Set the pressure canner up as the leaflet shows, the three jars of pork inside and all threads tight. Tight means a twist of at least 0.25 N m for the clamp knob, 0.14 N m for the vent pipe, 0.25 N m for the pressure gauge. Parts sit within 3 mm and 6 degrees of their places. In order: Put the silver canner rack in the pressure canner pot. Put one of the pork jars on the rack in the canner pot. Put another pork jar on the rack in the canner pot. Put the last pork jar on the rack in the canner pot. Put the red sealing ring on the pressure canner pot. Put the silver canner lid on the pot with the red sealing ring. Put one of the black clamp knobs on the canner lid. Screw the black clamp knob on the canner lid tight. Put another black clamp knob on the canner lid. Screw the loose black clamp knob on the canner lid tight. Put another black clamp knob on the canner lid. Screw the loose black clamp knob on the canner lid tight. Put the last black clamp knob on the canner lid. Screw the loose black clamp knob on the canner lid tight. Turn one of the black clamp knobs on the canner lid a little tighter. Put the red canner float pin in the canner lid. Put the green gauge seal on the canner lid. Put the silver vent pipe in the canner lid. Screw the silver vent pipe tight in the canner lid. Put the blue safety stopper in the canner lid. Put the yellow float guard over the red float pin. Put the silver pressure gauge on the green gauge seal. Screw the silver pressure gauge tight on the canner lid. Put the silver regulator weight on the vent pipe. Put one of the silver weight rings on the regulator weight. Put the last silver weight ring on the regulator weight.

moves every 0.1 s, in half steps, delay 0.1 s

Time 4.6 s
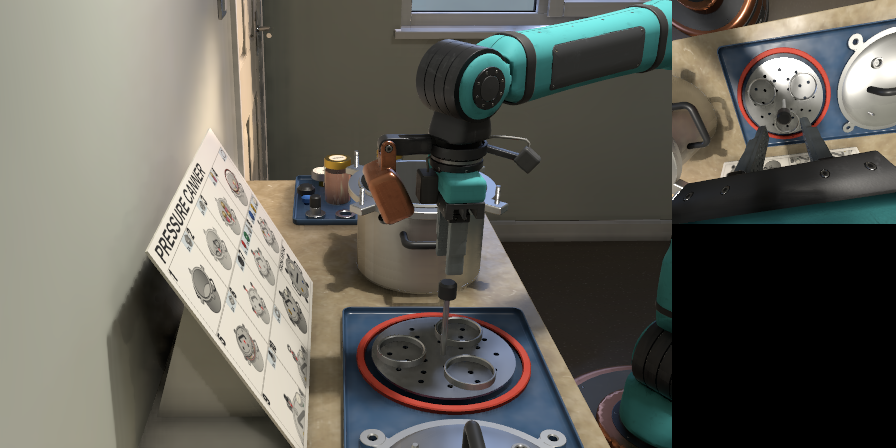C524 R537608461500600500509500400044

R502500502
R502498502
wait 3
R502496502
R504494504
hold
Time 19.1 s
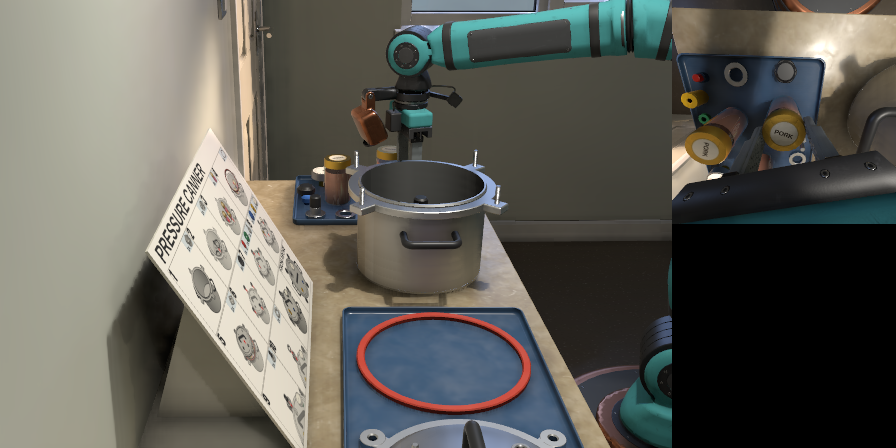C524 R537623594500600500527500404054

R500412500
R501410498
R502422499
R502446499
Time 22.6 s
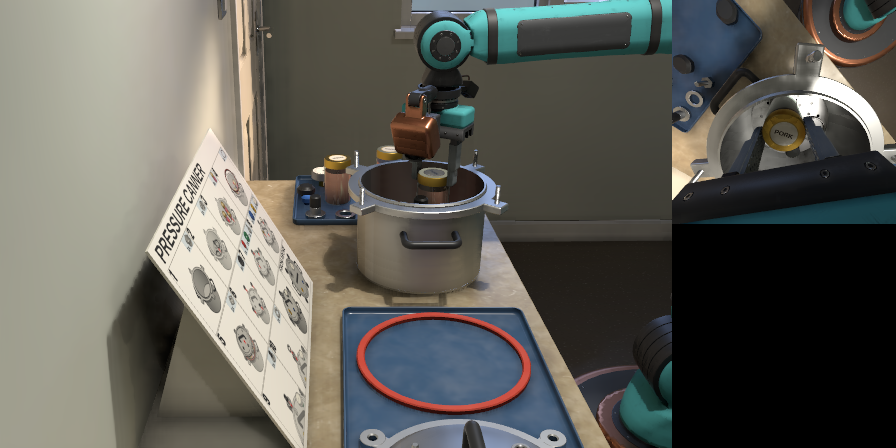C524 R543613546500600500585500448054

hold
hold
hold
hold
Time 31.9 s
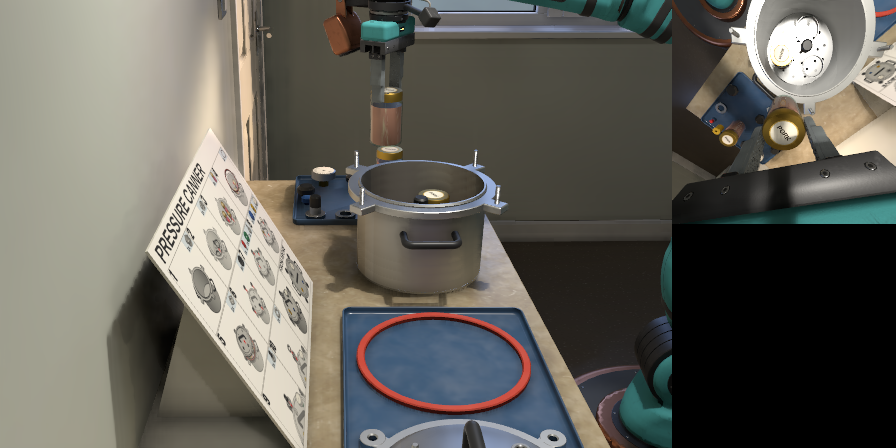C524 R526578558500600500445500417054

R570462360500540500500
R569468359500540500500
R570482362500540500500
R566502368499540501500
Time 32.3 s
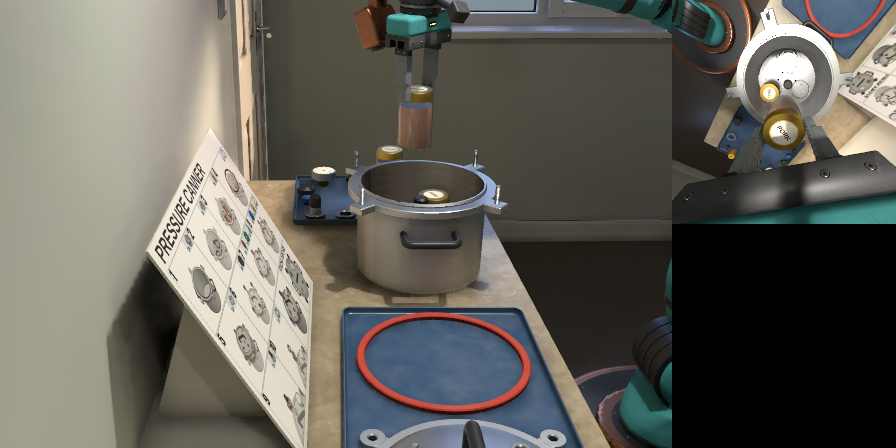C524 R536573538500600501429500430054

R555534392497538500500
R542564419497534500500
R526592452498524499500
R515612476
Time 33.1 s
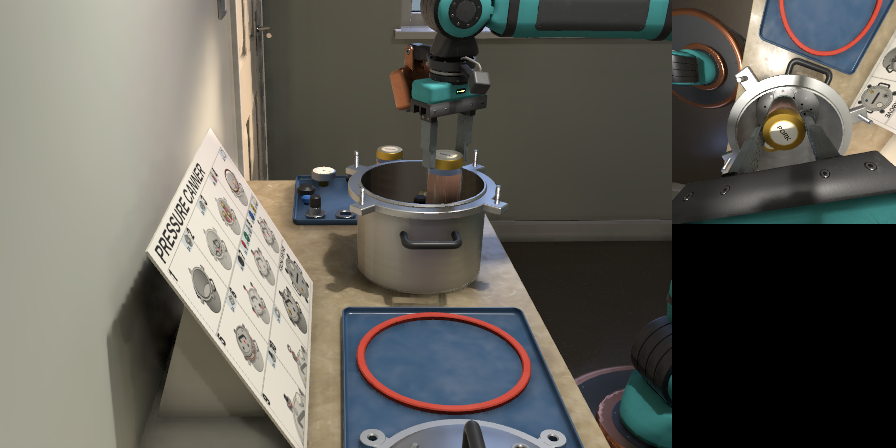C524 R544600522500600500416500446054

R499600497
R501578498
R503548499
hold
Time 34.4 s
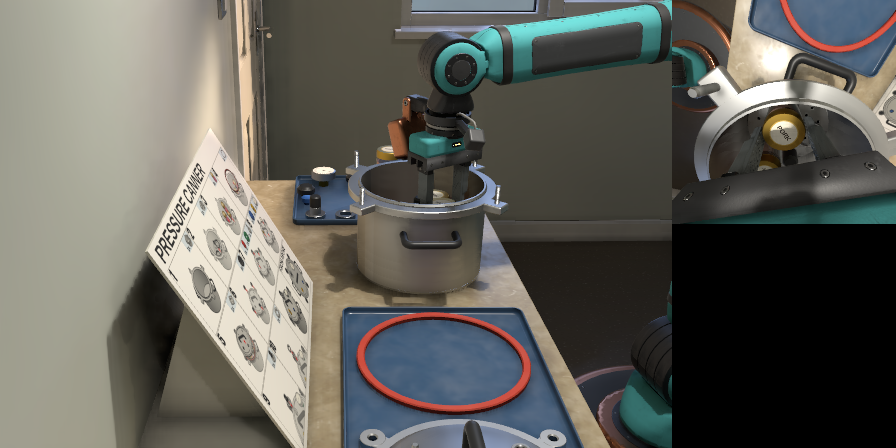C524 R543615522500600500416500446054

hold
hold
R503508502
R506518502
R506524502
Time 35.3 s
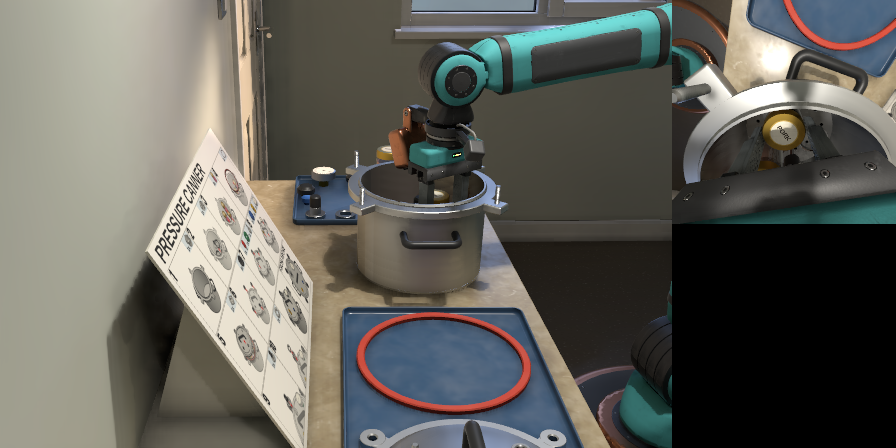C524 R544620522500600500416500446054

hold
hold
hold
R502498501500500500514
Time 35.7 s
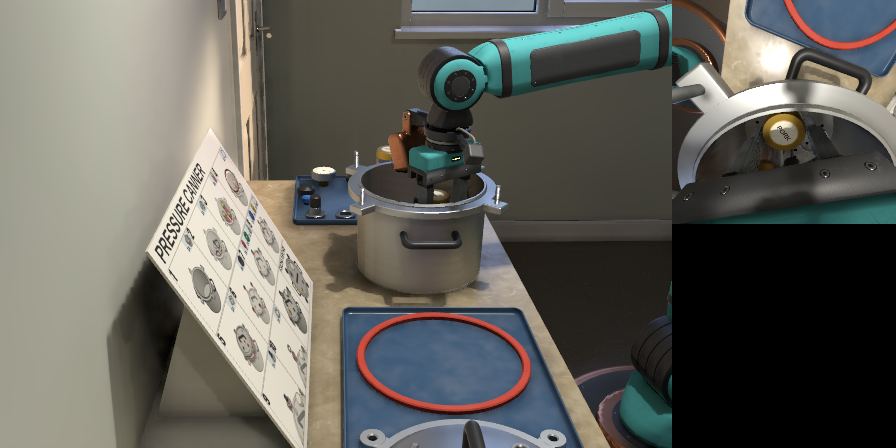C524 R544621522500600500416500446054

R502498501500500500513
hold
hold
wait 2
R503478499
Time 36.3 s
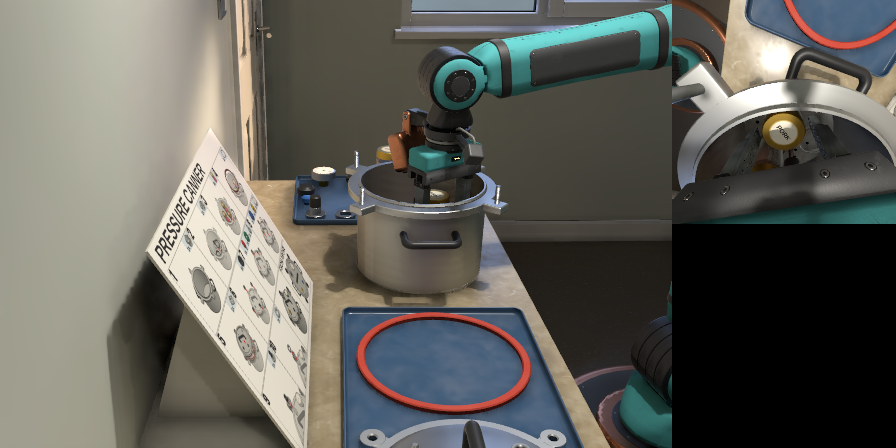C524 R544621522500600500416500446067

R504456498
R504424498
R504404500
R501394510
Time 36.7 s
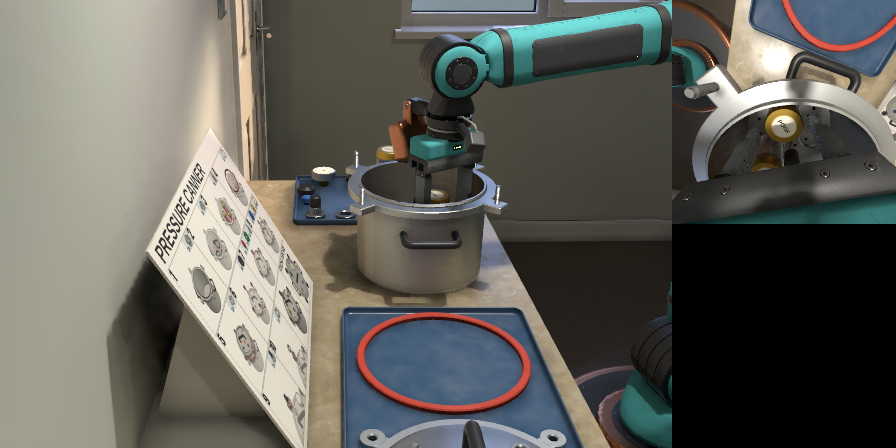C524 R544613522500600500416500446067

R499398523500498500505
R493414555500496500500
R489436588500494500500
R485460619500492500500
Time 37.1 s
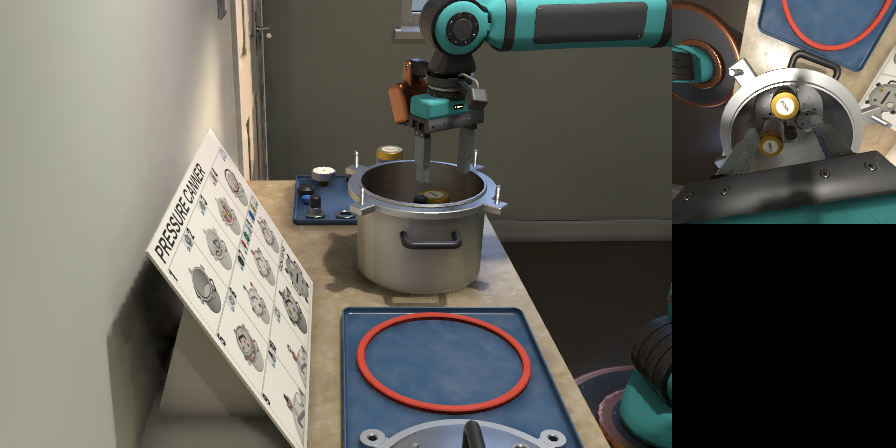C524 R543599528500600500417500445072

R484480638500492500500
R484498646500492500500
R484508650502492501500
R483514652502492501500
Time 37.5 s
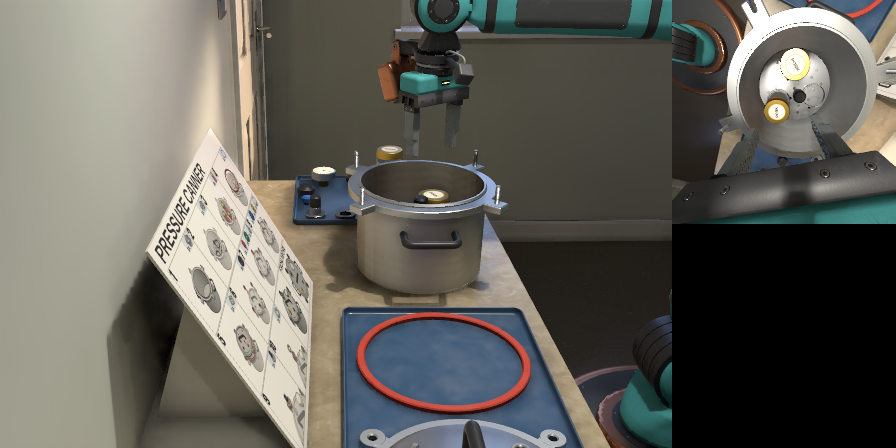C524 R540597549500600499419500442072

R481516654503492500500
R479514656503490500500
R478514656503490500500
R479512655502490501500
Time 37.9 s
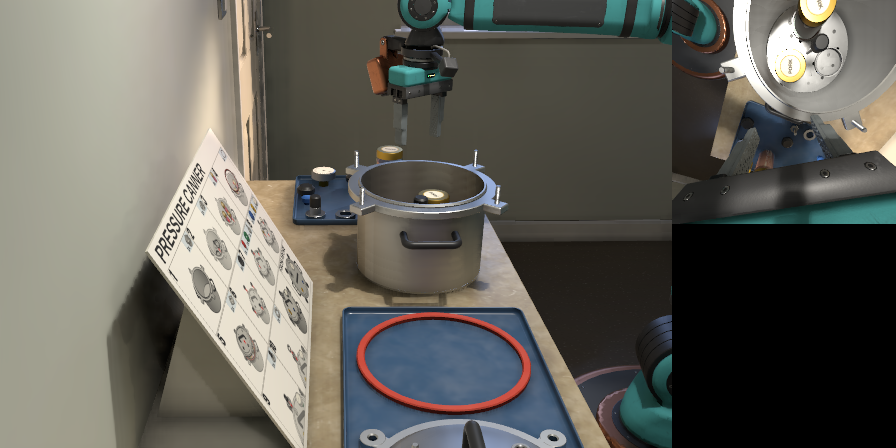C524 R537599571500600500422500438072

R479512655502492501500
R482512655502492501500
R483516652503492500500
R483522650503492500500
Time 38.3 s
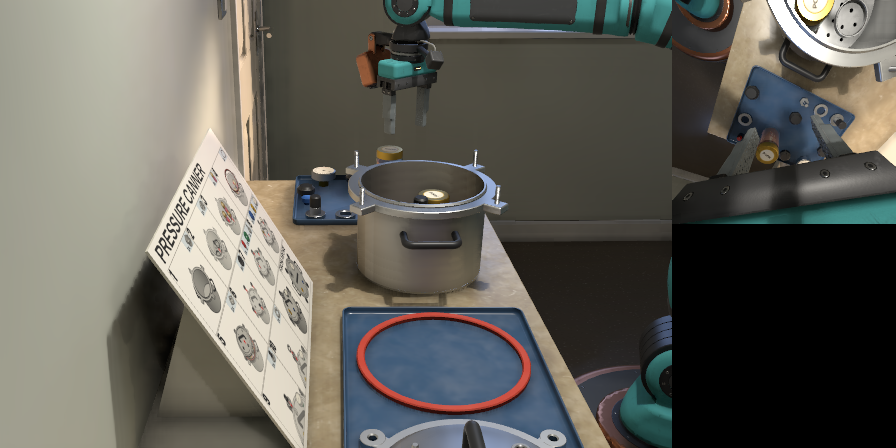C524 R533601594500600499425499434072

R483530644503492500500
R484548627503492500500
R487562604501492501500
R490568570
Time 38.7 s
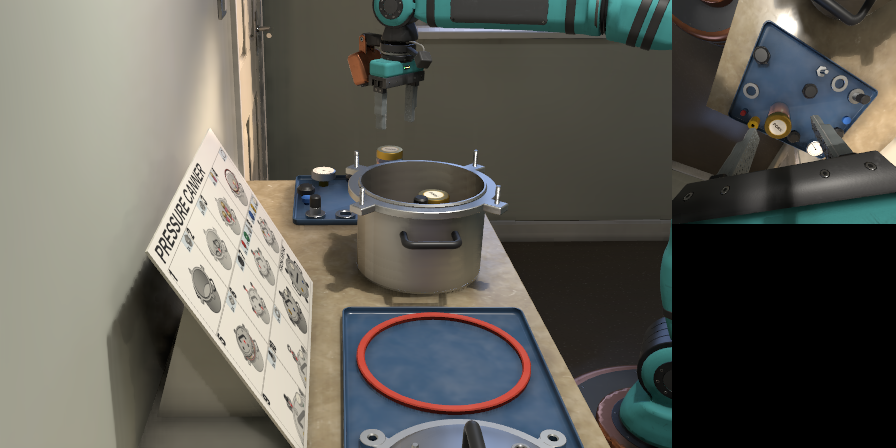C524 R531607614500600500427500431072

R496562540
R499542518
R503522506501498499500
hold
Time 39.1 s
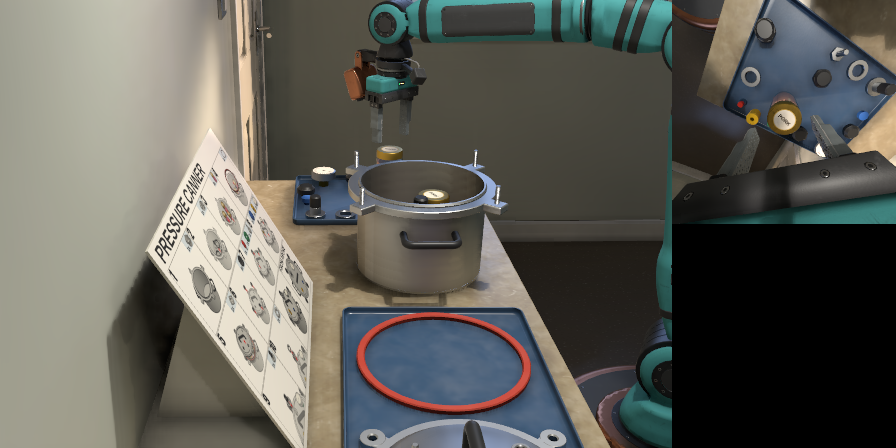C524 R530615619500600500428500430072

R501500499
hold
hold
hold
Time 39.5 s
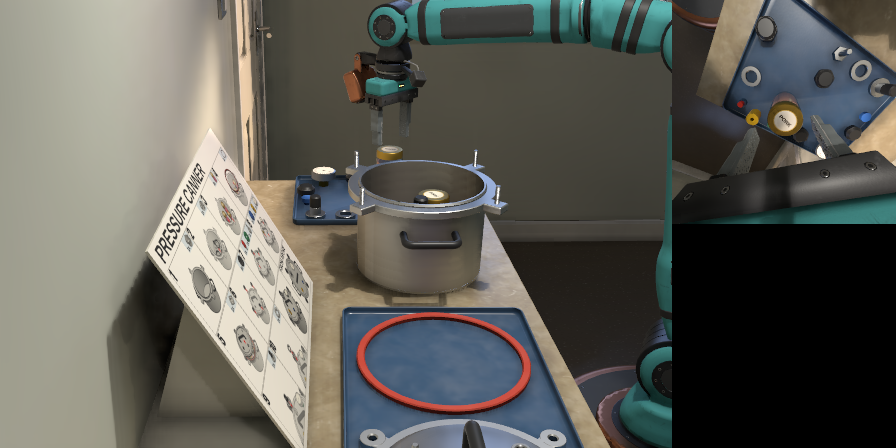C524 R530616619500600500429500430072

hold
R503496497
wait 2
R500516494
R499534493
R499548493
R501548496
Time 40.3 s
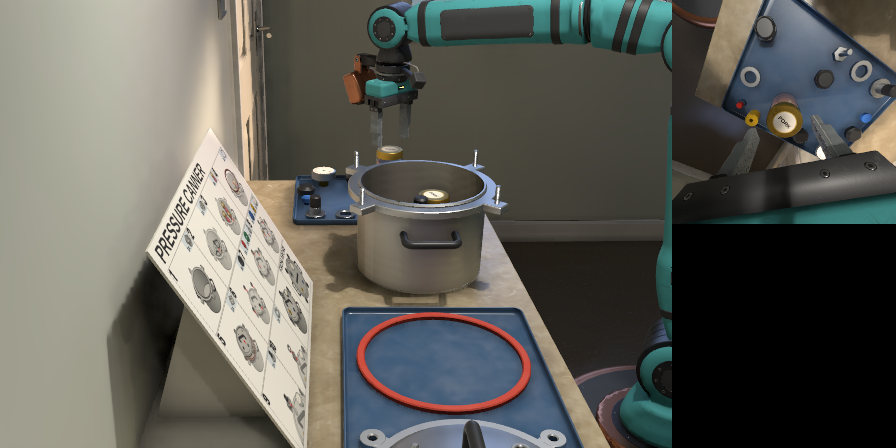C524 R530618619500600500429500430072

R503534497
hold
hold
hold
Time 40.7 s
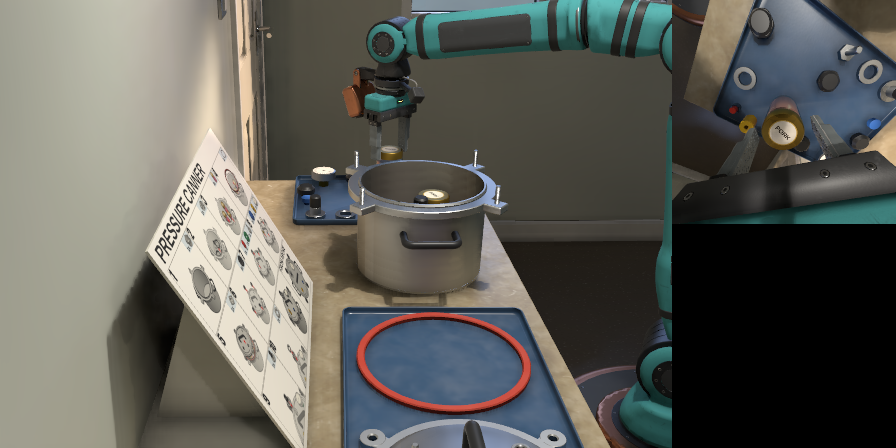C524 R530624619500600500429500430072

hold
R501498499501500501460
R501498499501500501460
R503498497500500500460
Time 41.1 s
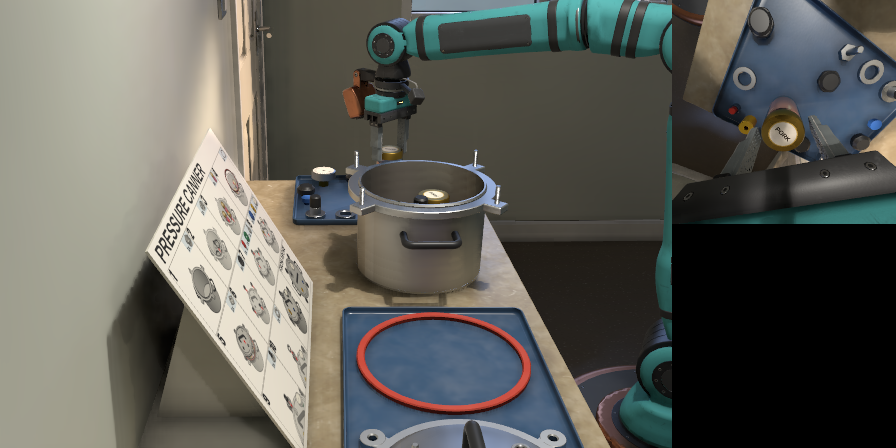C524 R530624619500600500429500430054

R503496497500500500490
R503486500500500500490
R503466500500500500490
R503440500
R503416500
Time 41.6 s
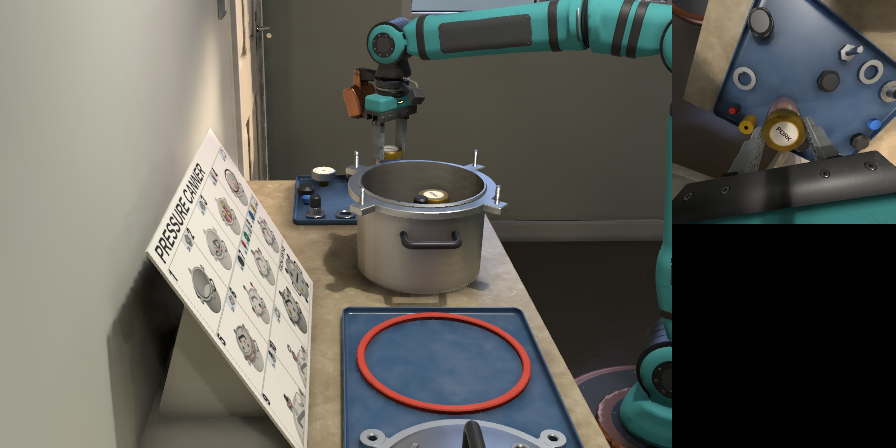C524 R530622619500600500429500430054

R503408500
R503412500
R504432499
R504456499
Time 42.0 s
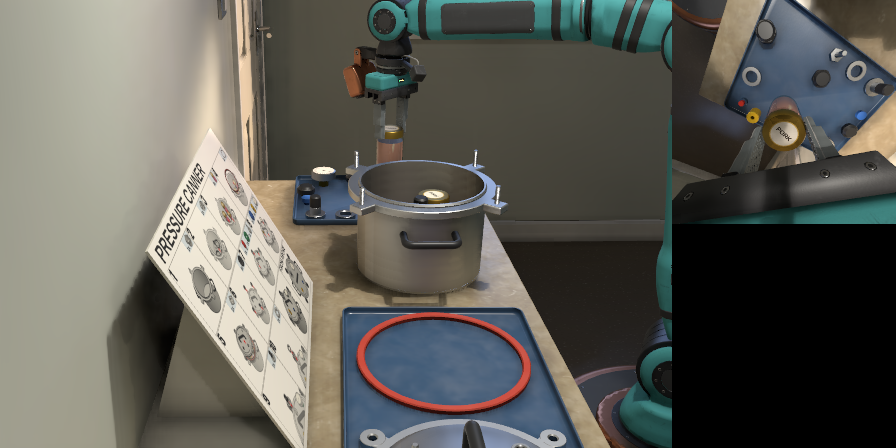C524 R530610619500600500429500430054

hold
hold
hold
hold
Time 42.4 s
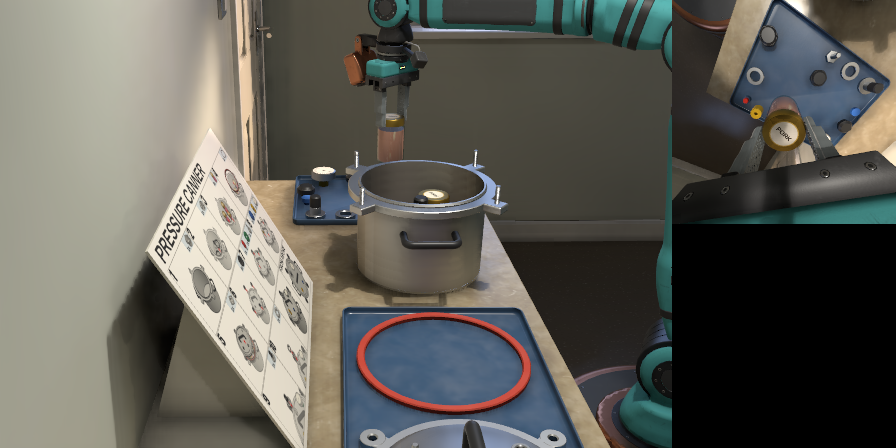C524 R530607619500600500429500430054

R498484476500494500500
R497472449501488501500
R494452415501478501500
R494436388501472501500
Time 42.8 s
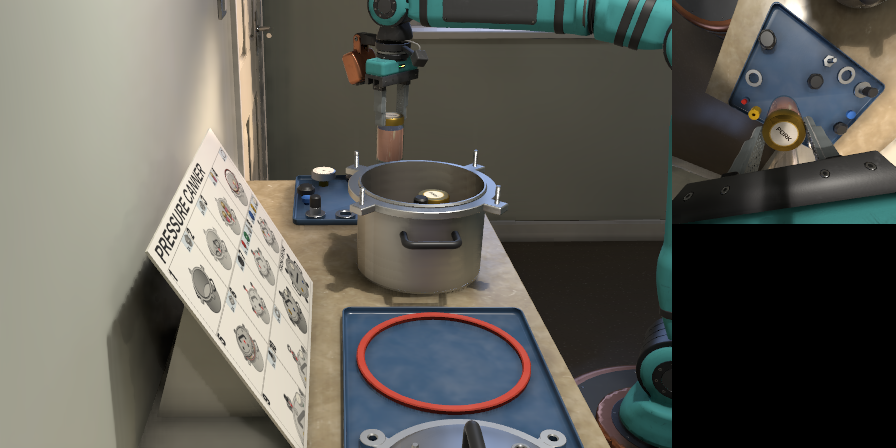C524 R529604614500600501432500427054

R492426371499468501500
R489420362498464501500
R489418356497464500500
R490418355500462500500
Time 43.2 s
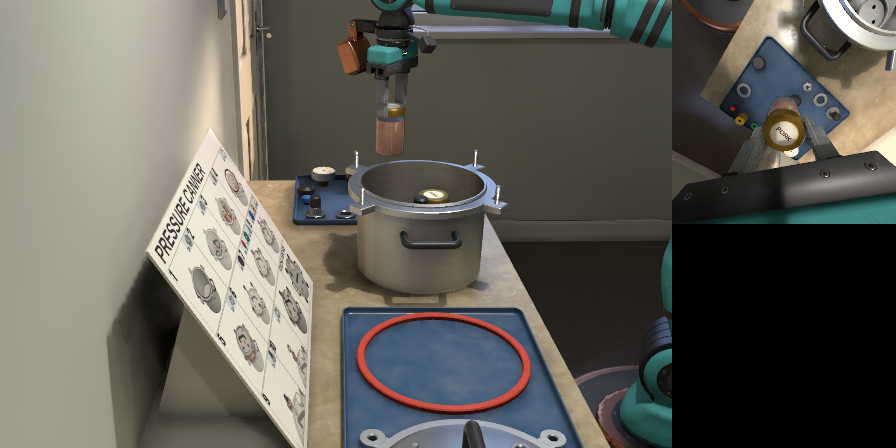C524 R528593595499600501446500416054

R488418353500462500500
R491418353500462500500
R492420349498464501500
R491426348498464501500
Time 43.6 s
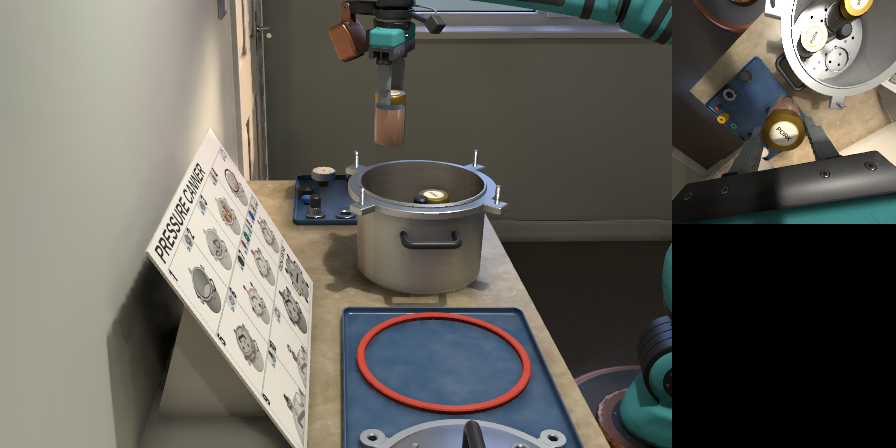C524 R526582573500600501463501407054

R490434345498464501500
R489444345498462501500
R488464347499464498500
R488488357500466500500
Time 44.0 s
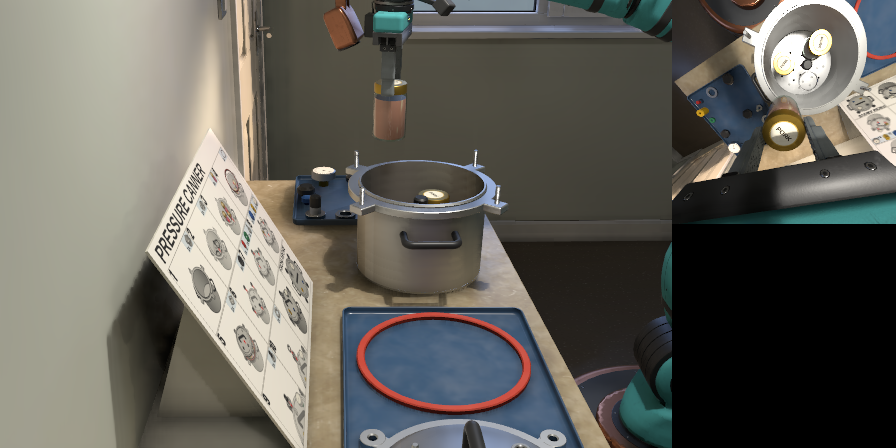C524 R524573550499600501481501402054

R492528381500468500500
R495566412498470500500
R498596446498478500500
R498614470498486500500
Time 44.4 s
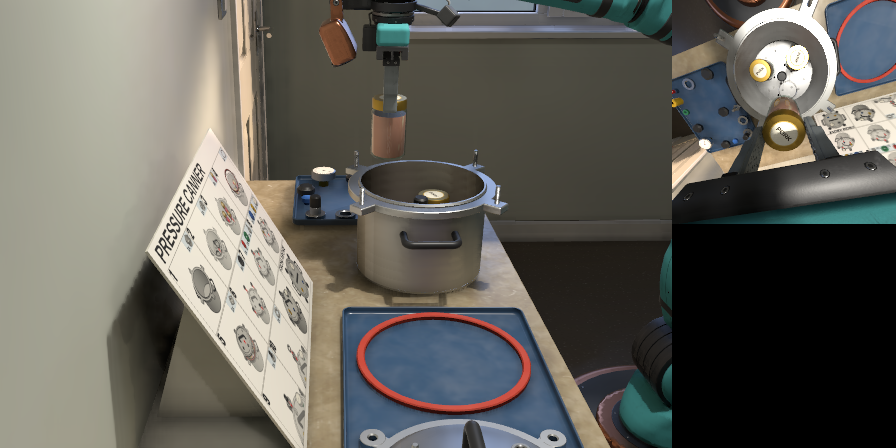C524 R522580535500600501497501400054

R500624488
R502626498
R504626500
R506622500
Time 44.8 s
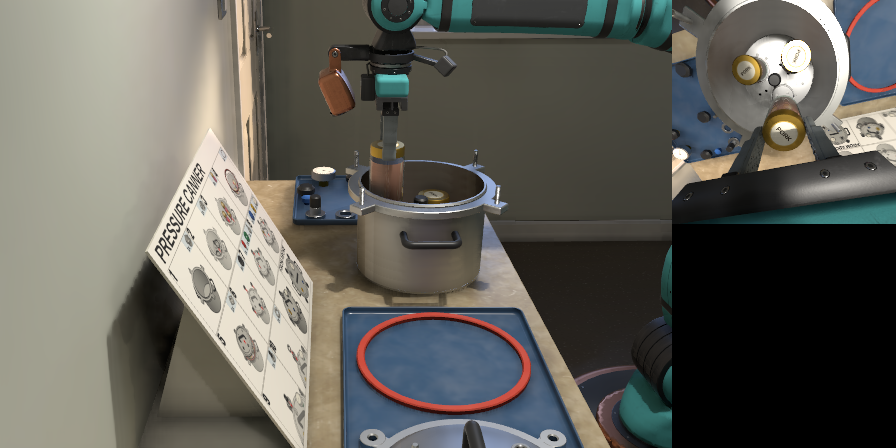C524 R522599533500600500500500400054

R506606498
R504584498
R504552500
hold
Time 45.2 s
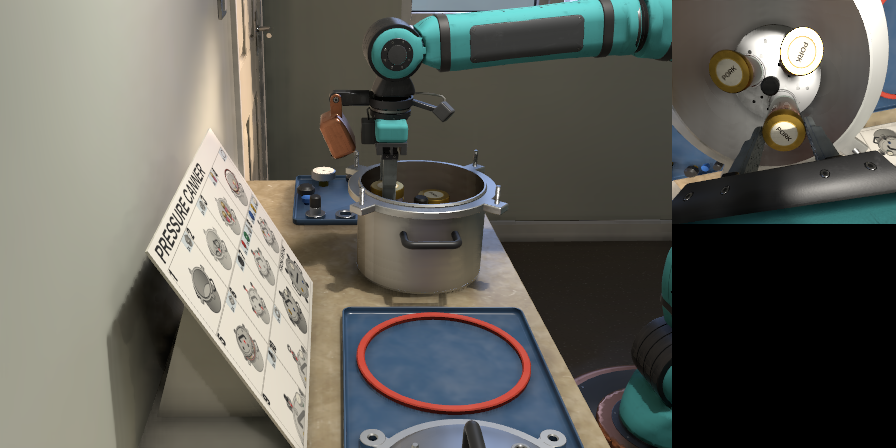C524 R523614533500600500500500400054

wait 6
R502496502
hold
hold
R502506502
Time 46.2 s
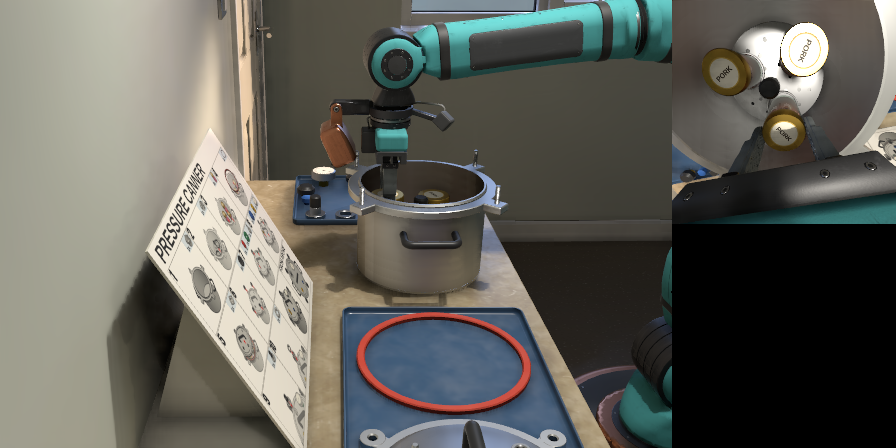C524 R523616533500600500500500400054

R502516502
R502522502
R502524502
R502520502
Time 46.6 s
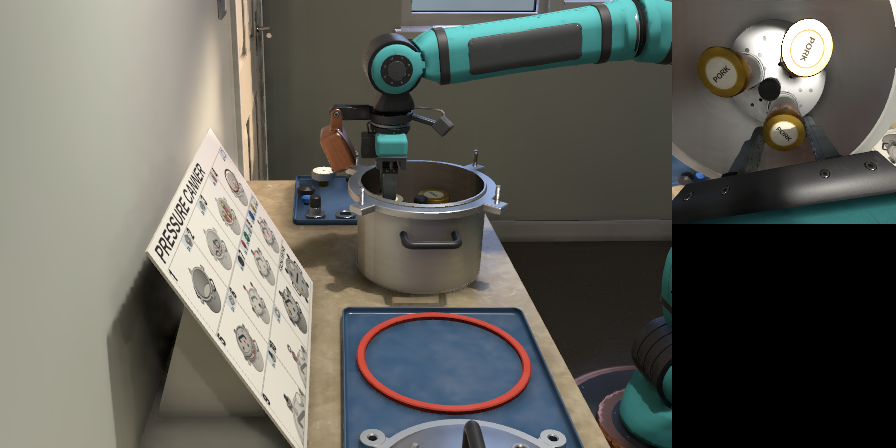C524 R523619534500600500500500400054

R502516504
hold
R502502502
hold
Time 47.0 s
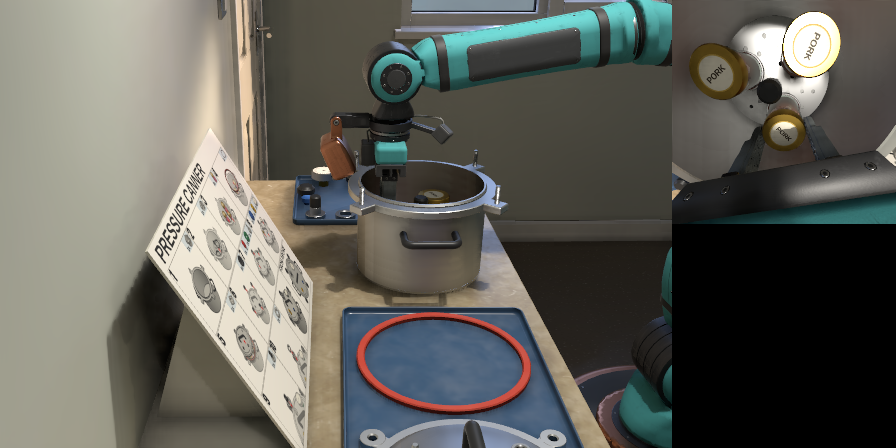C524 R523621534500600500500500400054

hold
R502500500500500500514
R502500500500500500513
hold
hold
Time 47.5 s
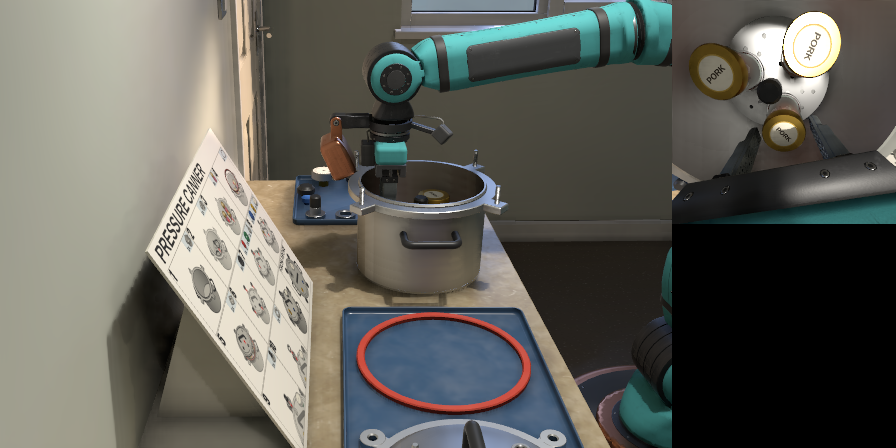C524 R523621534500600500500500400067

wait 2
R500474500
R500450500
R500416500
R502396498500498500500
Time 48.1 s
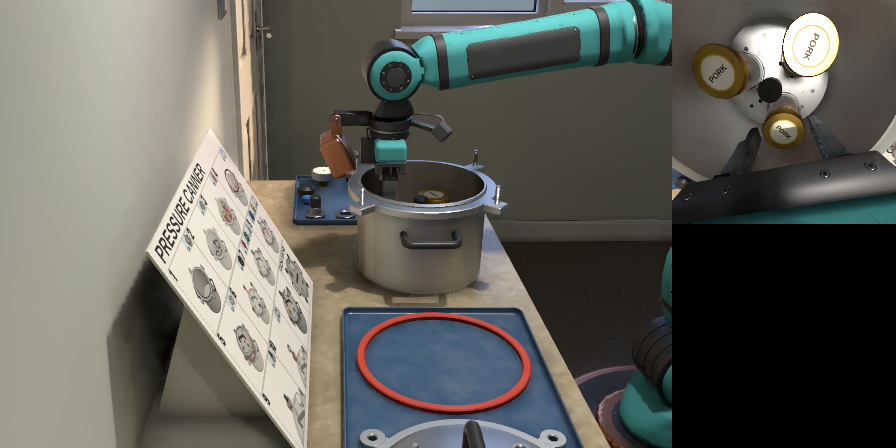C524 R522618534500600500500500400067

R508384488500492500500
R514384470500484500460
R526404438500476500460
R537430407500470500471
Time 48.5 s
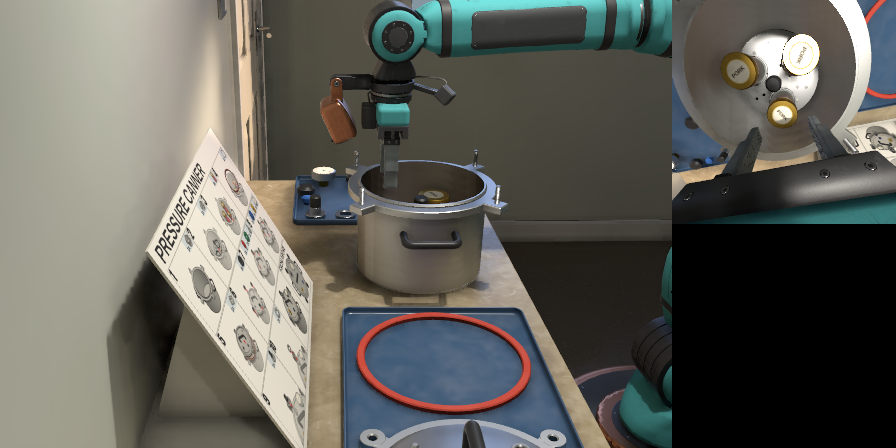C524 R523601532500600500504500400044

R551464381500466500500
R559490367500464500500
R565510360500464500500
R566522356500464500500
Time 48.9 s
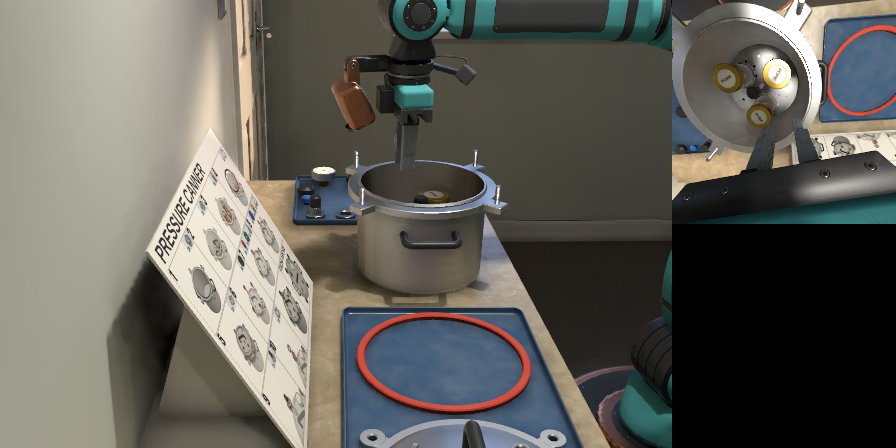C524 R530595515499600501521501402026

R564528353498462500500
R564532352498462499500
R563536355498462499500
R561540359498464499500
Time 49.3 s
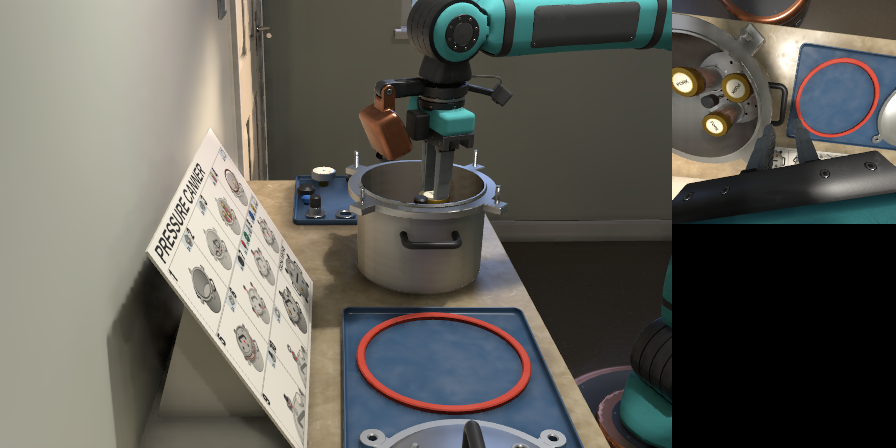C524 R539600493499600501540501408026

R563546359498464499500
R561552361498464499500
R560558361498462499500
R556566365498462499500
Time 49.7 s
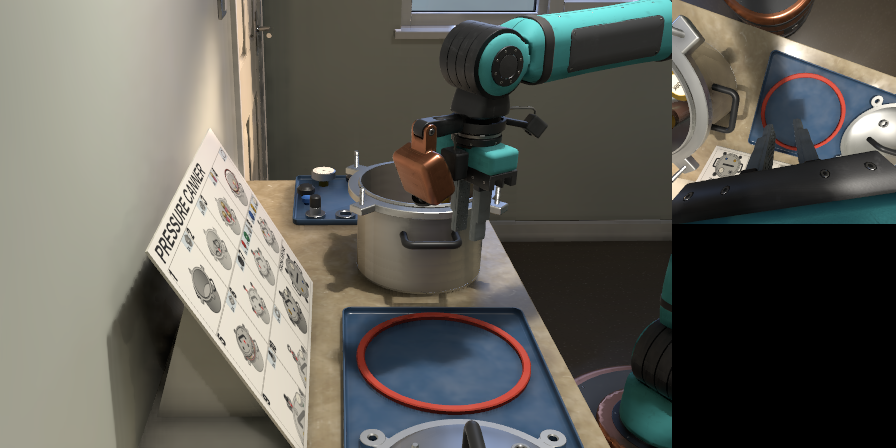C524 R548606472499600501556501417026

R554578374498462499500
R551590385498464499500
R545606404498464499500
R536614426497466500500
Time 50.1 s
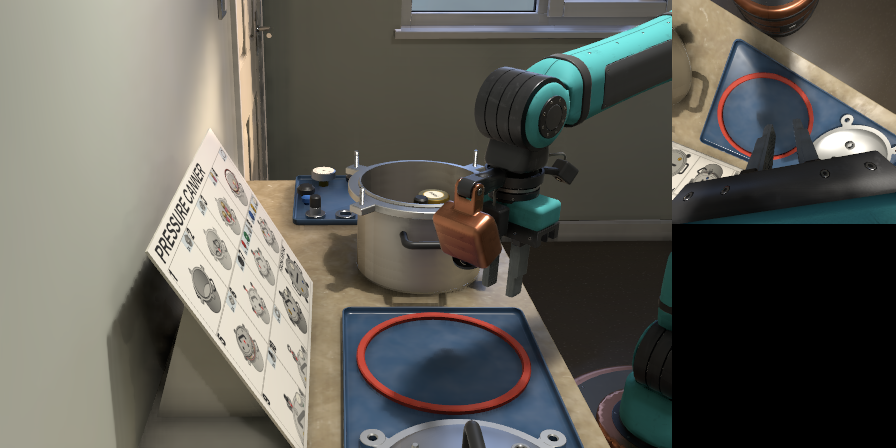C524 R556618453500600501571501430026

R524608453497474500500
R515588474497482500500
R510556490
hold
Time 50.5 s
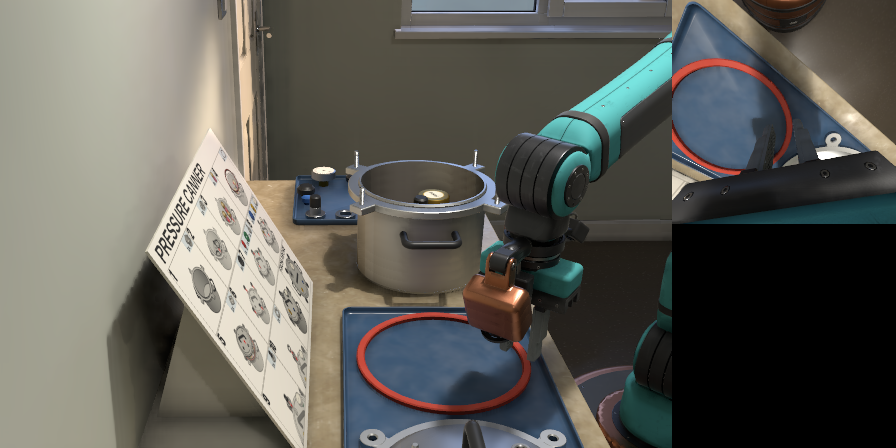C524 R559634445500600500580500440026

R503510500500498500500
hold
hold
hold
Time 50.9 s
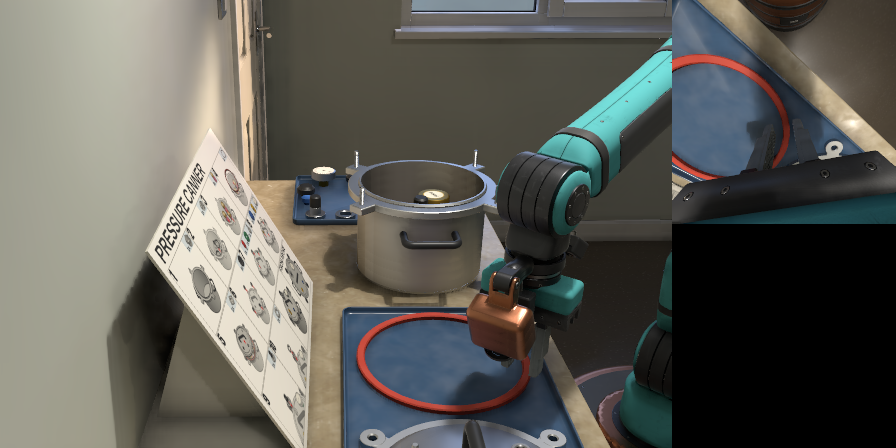C524 R559636445500600500581500441026

hold
hold
R502498503
R501498504
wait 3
R504514502
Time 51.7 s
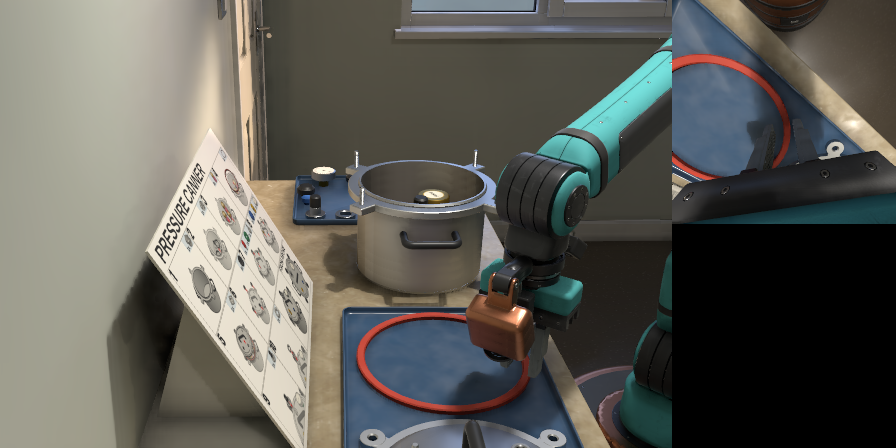C524 R559636445500600500581500441026

R506530501
R507540502
R507540502
R505526504
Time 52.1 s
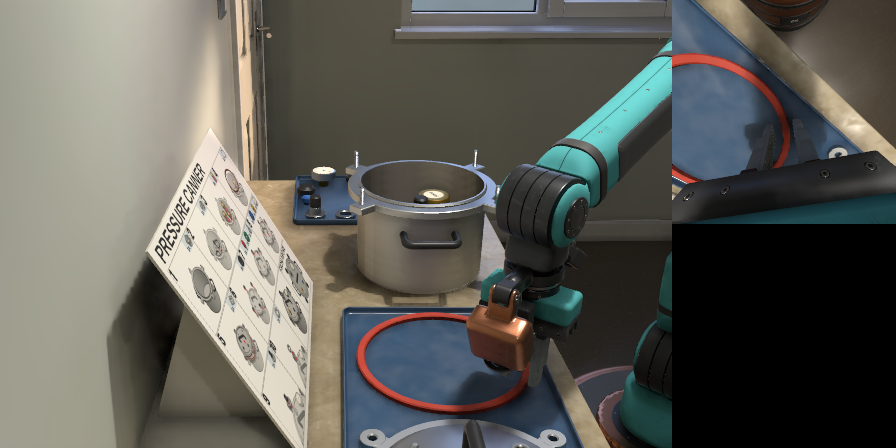C524 R560641445500600500581500441026

hold
R501504502
R501500502
R501498502498500501474
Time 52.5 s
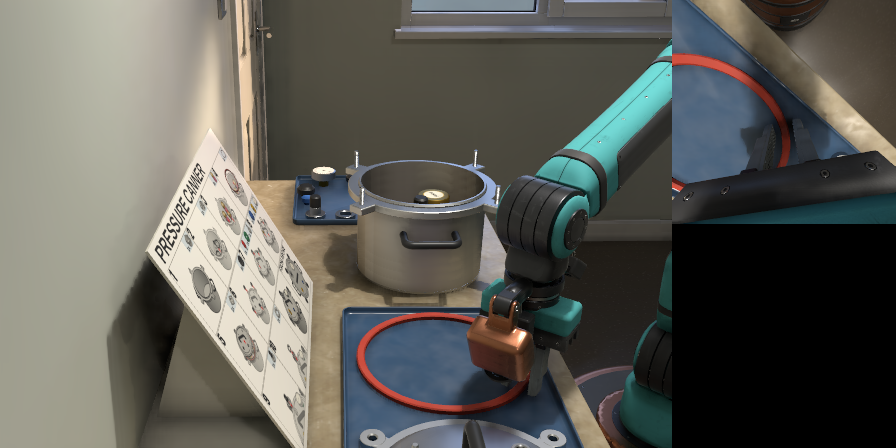C524 R560643445500600500581500441026

hold
hold
hold
R501494502
R501478502
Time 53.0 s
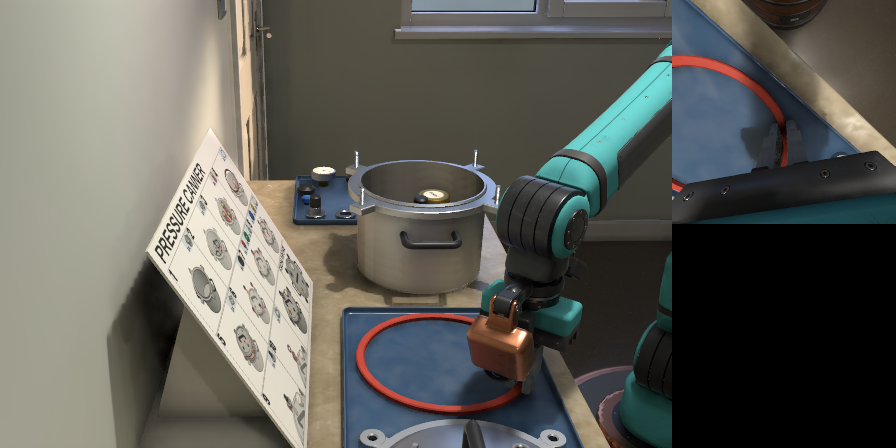C524 R560643445500600500581500441009

R501456502
R500430503
R500414503
R501412502
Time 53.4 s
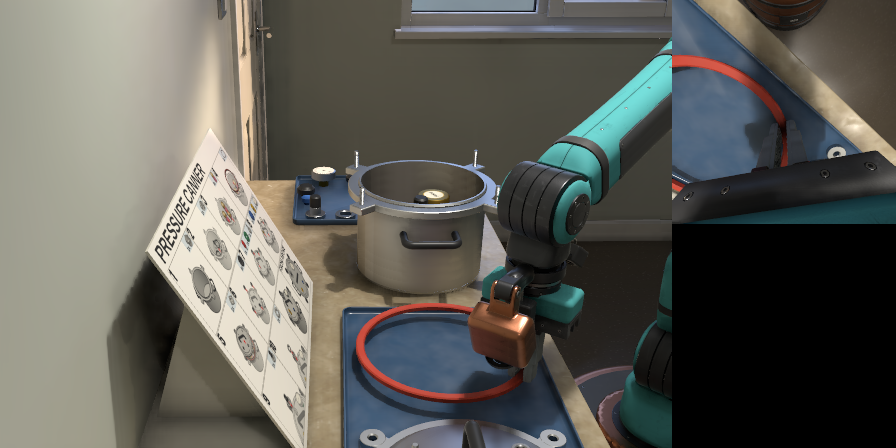C524 R560636445500600500581500441009

R501422502
R503446500
hold
hold
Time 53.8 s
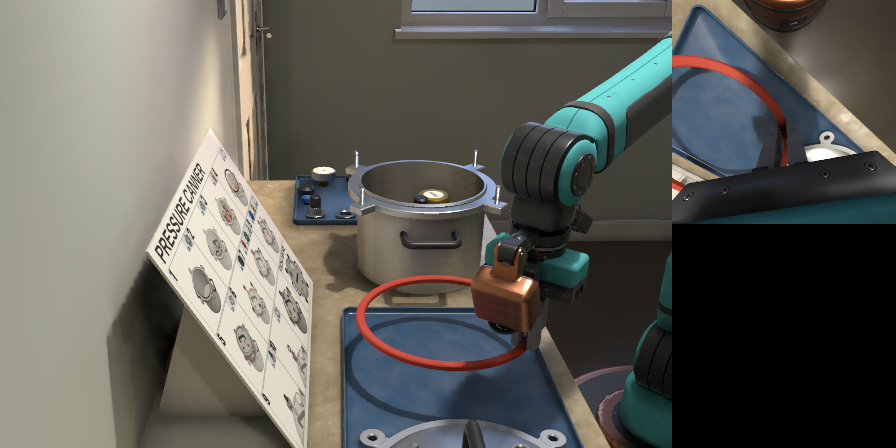C524 R560626445500600500581500441009

hold
hold
R501472504500502500500
R500444507500504500500
R501406514500508500500
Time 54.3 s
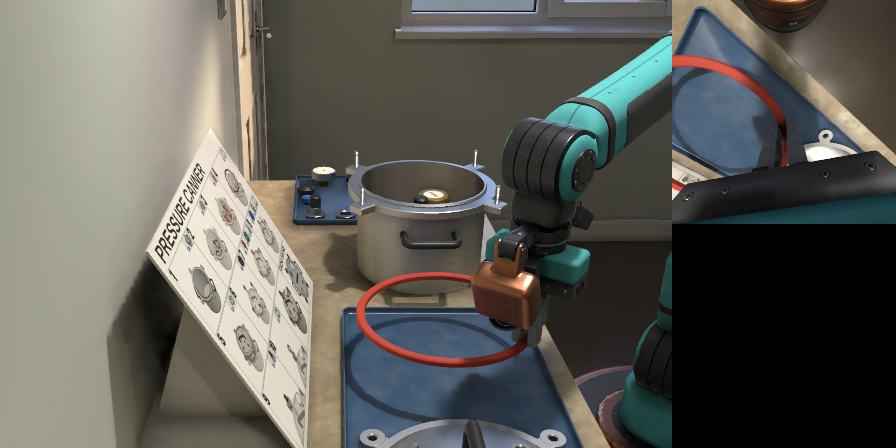C524 R560625445500600500581500441009

R501380524500510500500
R502364539501512502500
R499360554501512502500
R498364574501512502500
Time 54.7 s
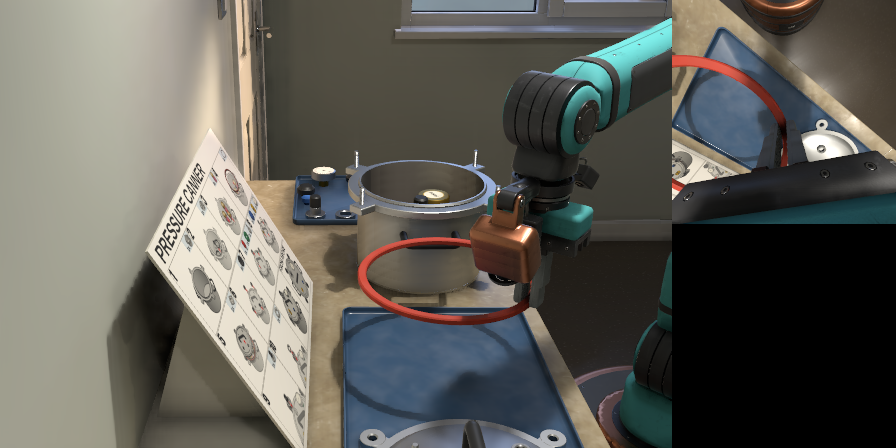C524 R560608449500600500578500437009

R493374592500512500500
R491388610500514500500
R488406623501514499500
R490424634503514500500
